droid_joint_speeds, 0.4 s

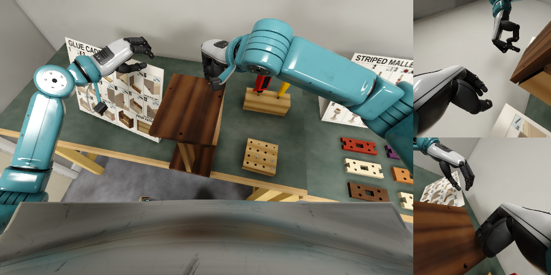R joints 63 27 -67 116 32 -72 52, 476 -4 1121, 17 16 -97, 86 45 23, 0, tips 21 45 80, 17 49 125, 6 44 74. L joints 17 29 -7 106 83 -41 -59, 534 175 1127, 63 -42 -65, -32 62 -72, 21, tips 15 -29 124, 21 -64 126, 4 -65 125. Torso joints 441. Base. Head 0 62. Camera 95 0 1478, 47 0 -88, 0 -100 0

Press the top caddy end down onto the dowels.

[0.06, -0.41, -0.06, -0.36, -0.11, -0.03, 0.02, 1.00, 0.000, 0.000, 0.000, 0.001, -0.003, -0.001, 0.000, 0.000, 0.000, 0.00, 0.00, 0.00, 0.00, 0.00, 0.00, 0.00, 0.78, 0.000, 0.000, 0.000, 0.000, 0.000, 0.000, 0.000, 0.000, 0.000, 0.000, 0.000, 0.000, 0.000, 0.00, 0.00]
